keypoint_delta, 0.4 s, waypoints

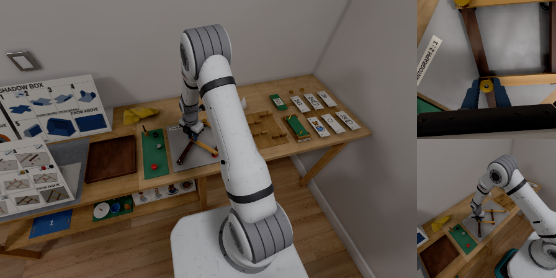R -80 750 574, 0 100 0, 83 0 -56, 25. Base. Head -14 53. Camera 803, 0 80 60, 100 0 0

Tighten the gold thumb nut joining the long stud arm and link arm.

R500500500488500507511500493
